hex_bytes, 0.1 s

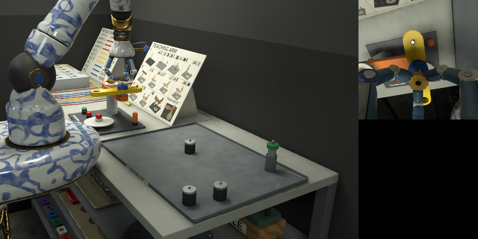R -201 325 1380, -1 100 1, -19 1 -98, 25, tips 0 -21 131, 18 10 130, -18 10 131. Base. Camera 499, 1 32 95, 100 -3 0

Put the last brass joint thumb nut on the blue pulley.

7FD80081E800800800ECD800800800800800800800800800800800800
